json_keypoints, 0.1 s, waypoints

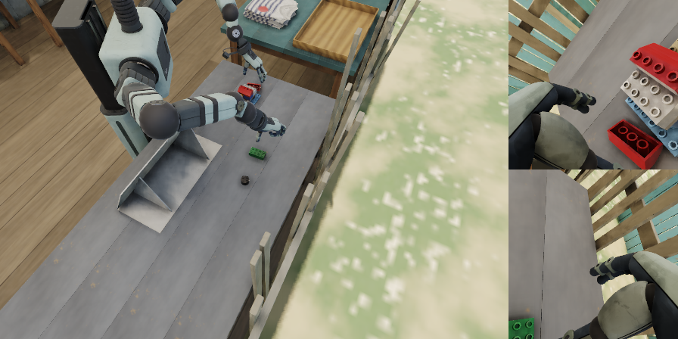R 501 -257 126, 0 0 -100, 94 34 0, 78, tips 13 -6 104, 20 85 105, 5 85 105, -8 34 55. L 462 129 71, 0 0 -100, -85 52 0, 81, tips 12 8 104, 20 -87 105, 5 -87 105, -9 -34 56. Base. Camera 407 -893 945, 3 52 -86, 100 -5 1
{"right": {"points": [500.6, -257.1, 246.2, 454.4, -273.5, 126.2, 546.7, -240.6, 126.2], "thumb": [12.7, -5.8, 104.4], "index": [19.7, 84.9, 105.4], "middle": [5.0, 84.9, 104.9], "ring": [-8.2, 33.8, 55.0]}, "left": {"points": [461.3, 129.0, 191.4, 418.8, 155.4, 71.3, 504.6, 102.8, 71.5], "thumb": [12.4, 7.7, 103.7], "index": [20.0, -86.8, 105.1], "middle": [5.2, -87.1, 105.3], "ring": [-8.7, -34.1, 55.5]}, "base": [0.0, 0.0, 0.000]}

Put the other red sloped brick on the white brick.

{"right": {"points": [500.6, -257.9, 246.0, 453.6, -273.8, 126.0, 547.2, -241.3, 126.0], "thumb": [12.6, -5.9, 104.4], "index": [19.8, 85.5, 105.1], "middle": [4.9, 85.0, 105.4], "ring": [-8.2, 33.8, 54.3]}, "left": {"points": [472.0, 156.3, 181.2, 419.4, 158.3, 62.2, 508.5, 111.7, 64.6], "thumb": [12.5, 7.1, 104.1], "index": [20.0, -88.2, 104.6], "middle": [5.1, -87.1, 105.3], "ring": [-8.0, -34.1, 54.3]}, "base": [0.0, 0.2, 0.000]}
